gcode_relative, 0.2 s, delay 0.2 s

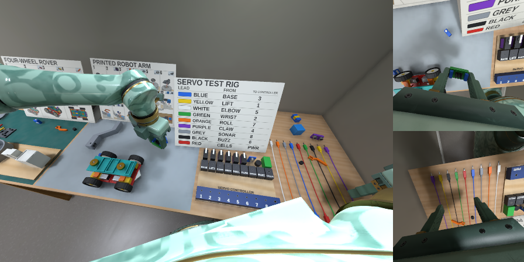R 102 -504 145, 0 0 -100, 30 95 0, 71. L 415 54 150, 0 0 -100, -67 -74 0, 43. Base. Camera 132 -18 537, 60 -15 -78, -24 -97 0

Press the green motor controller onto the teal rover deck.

T2 G91 G1 X0.0 Y0.0 Z0.0 A0.0 B0.0 C0.0 S33.8
M100 (base) 0.0 0.7 0.3
